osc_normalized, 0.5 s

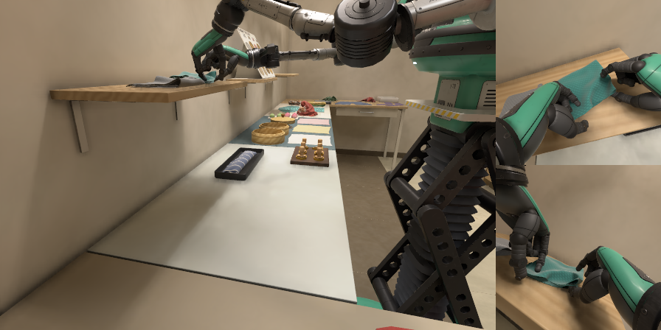R 660 -165 401, 65 39 -65, 69 6 72, 20, tips 15 22 124, 15 72 126, 6 44 74, -10 40 66, -21 39 60. L 630 -76 389, -7 -36 -93, -100 0 7, 20, tips 15 -23 124, 15 -71 126, 6 -43 74, -10 -41 66, -21 -39 59. Base. Camera 426 741 406, 12 -94 -33, -99 -12 0

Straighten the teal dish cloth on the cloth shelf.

[0.000, 0.000, 0.000, 0.000, 0.000, 0.000, 0.79, 0.000, 0.046, 0.000, 0.000, -0.053, 0.001, 0.000, 0.000, 0.000, 0.000, 0.000, 0.000, 0.000, 0.000, 0.000, 0.000, 0.000, 0.000, 0.000, 0.000, 0.000, 0.58, 0.000, 0.000, 0.000, 0.000, -0.005, -0.007, 0.000, 0.000, 0.000, 0.000, 0.000, 0.000, 0.000, 0.000, 0.000, 0.000, 0.000, 0.000]
